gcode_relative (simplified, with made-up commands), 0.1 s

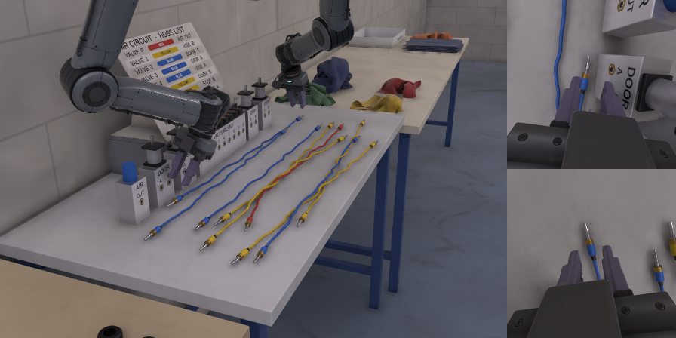R 493 -582 70, 9 -33 -94, -96 -28 0, 30. L 219 117 73, 18 43 -88, 88 33 34, 29. Base. Camera -893 809 625, 71 -60 -38, -65 -76 -3

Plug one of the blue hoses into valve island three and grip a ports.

T1 G91 G1 X0.4 Y0.8 Z-5.0 A0.0 B0.0 C0.5 S29.6
T2 G91 G1 X1.9 Y-0.4 Z-3.0
